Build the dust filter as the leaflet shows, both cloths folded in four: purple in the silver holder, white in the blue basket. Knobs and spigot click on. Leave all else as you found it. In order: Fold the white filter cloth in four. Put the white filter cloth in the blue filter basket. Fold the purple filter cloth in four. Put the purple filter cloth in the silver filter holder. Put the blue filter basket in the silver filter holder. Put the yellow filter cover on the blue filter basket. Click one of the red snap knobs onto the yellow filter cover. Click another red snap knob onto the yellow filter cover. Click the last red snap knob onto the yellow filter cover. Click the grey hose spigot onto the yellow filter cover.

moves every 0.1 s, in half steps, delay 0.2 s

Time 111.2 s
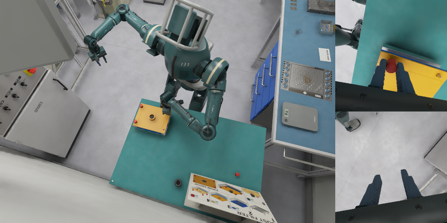C565 R369768484499600501414500450040e420709539 L487785387500600500480500402021e541738336

L500514500
L500514500
L500514500
L500516500
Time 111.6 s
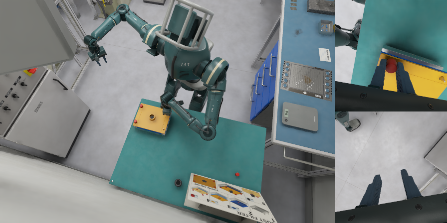C565 R369768484499600501414500450040e420709539 L488788388500600500479500402021e542740336

hold
hold
L502514499
hold
hold
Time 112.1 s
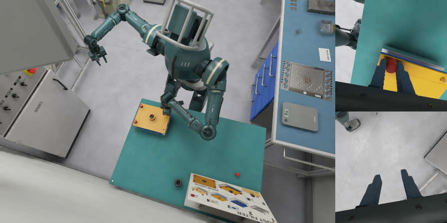C565 R370768485499600501414500450040e420709539 L487789388499600500479500402021e542740336

L500512500
hold
hold
L499500498500500500519
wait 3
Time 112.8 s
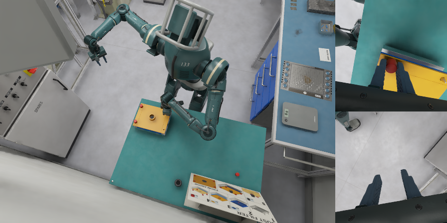C565 R369768484499600501414500450040e420709539 L487789388499600500479500402022e542740336

hold
hold
L501488502
L503466500
